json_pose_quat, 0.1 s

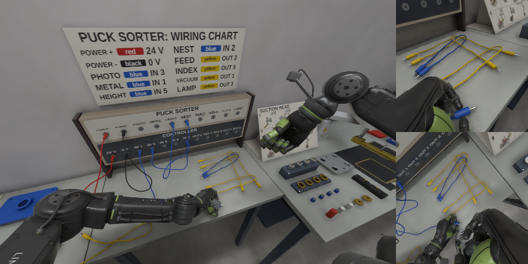R 351 -298 329, -4 87 -49, 37 -44 -82, 14, tips 17 27 106, 17 67 108, 7 43 74, -10 40 66, -21 40 59. L 364 -195 -4, -23 -48 -85, -90 44 0, 6, tips 18 -32 106, 18 -62 107, 6 -43 74, -10 -40 66, -22 -39 59. Base. Head -17 36. Camera 106 -29 608, 77 -24 -59, -29 -96 0
{"right": {"position": [0.351, -0.298, 0.329], "rotation": [0.500, -0.845, -0.173, -0.078], "gripper": 0.014, "thumb": [0.017, 0.027, 0.106], "index": [0.017, 0.067, 0.108], "middle": [0.007, 0.043, 0.074], "ring": [-0.010, 0.040, 0.066], "little": [-0.021, 0.040, 0.059]}, "left": {"position": [0.364, -0.195, -0.004], "rotation": [0.230, 0.511, -0.815, 0.147], "gripper": 0.006, "thumb": [0.018, -0.032, 0.106], "index": [0.018, -0.062, 0.107], "middle": [0.006, -0.043, 0.074], "ring": [-0.010, -0.040, 0.066], "little": [-0.022, -0.039, 0.059]}, "base": [0.000, 0.000, 0.000], "head": [-0.297, 0.627]}

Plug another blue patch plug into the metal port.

{"right": {"thumb": [0.017, 0.026, 0.106], "middle": [0.007, 0.044, 0.073], "ring": [-0.010, 0.040, 0.065]}, "left": {"position": [0.364, -0.194, -0.005], "rotation": [0.231, 0.511, -0.815, 0.146], "gripper": 0.004, "index": [0.018, -0.058, 0.108], "little": [-0.021, -0.039, 0.059]}}
